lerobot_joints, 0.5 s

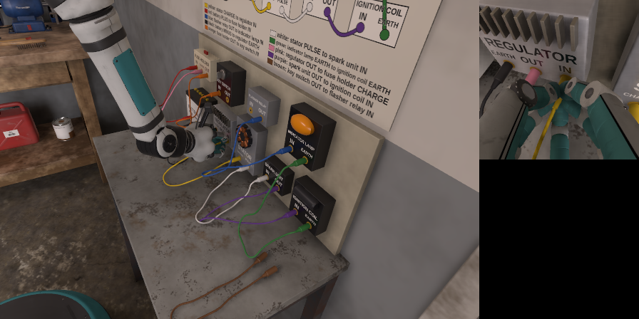R joints 24 60 104 139 49 -17, 715 -158 65, 87 15 -46, -32 -55 -78, 6, tips 0 -10 147, 10 -3 148, 6 9 147, -7 11 147, -10 -4 148. Torso joints 750. Base. Camera 216 -711 553, 59 55 -59, 71 -71 5
{"j1.pos": 24.3, "j2.pos": 60.1, "j3.pos": 103.5, "j4.pos": 139.4, "j5.pos": 49.5, "j6.pos": -17.1, "grip.pos": 4, "thumb_x.pos": 0.0, "thumb_y.pos": -9.7, "thumb_z.pos": 146.9, "index_x.pos": 10.1, "index_y.pos": -2.7, "index_z.pos": 147.6, "middle_x.pos": 5.8, "middle_y.pos": 9.4, "middle_z.pos": 146.9, "ring_x.pos": -6.8, "ring_y.pos": 10.7, "ring_z.pos": 147.4, "little_x.pos": -10.4, "little_y.pos": -4.4, "little_z.pos": 147.5, "t1.pos": 749.6, "forward.pos": 0.0, "left.pos": 0.0, "turn_left.pos": 0.0}

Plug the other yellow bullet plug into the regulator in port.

{"j1.pos": 24.4, "j2.pos": 59.7, "j3.pos": 104.4, "j4.pos": 139.5, "j5.pos": 49.8, "j6.pos": -17.4, "grip.pos": 0, "thumb_x.pos": 0.0, "thumb_y.pos": -0.8, "thumb_z.pos": 141.9, "index_x.pos": -3.8, "index_y.pos": 1.3, "index_z.pos": 139.7, "middle_x.pos": -0.8, "middle_y.pos": -1.7, "middle_z.pos": 140.0, "ring_x.pos": 0.7, "ring_y.pos": -1.4, "ring_z.pos": 139.3, "little_x.pos": 2.1, "little_y.pos": 0.5, "little_z.pos": 139.4, "t1.pos": 749.6, "forward.pos": 0.0, "left.pos": 0.0, "turn_left.pos": 0.0}
